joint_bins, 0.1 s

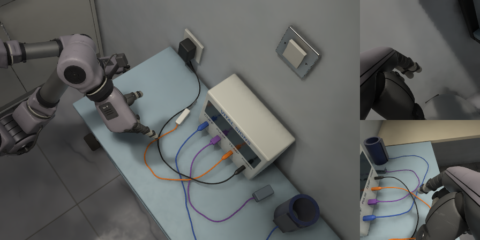R joints 26 -11 113 -53 -110 97, 497 -338 1012, 60 -8 -79, -35 -92 -18, 70, tips 15 -12 123, 26 103 125, 5 43 74, -11 40 66, -27 38 60. L joints 30 -16 40 153 36 -159, 595 -12 624, 0 0 -100, -100 0 0, 96, tips 15 12 123, 26 -105 124, 5 -106 125, -16 -106 122, -40 -102 103. Torso joints 407. Camera 270 -651 1855, 31 27 -91, 79 -61 9

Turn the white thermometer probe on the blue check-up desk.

done
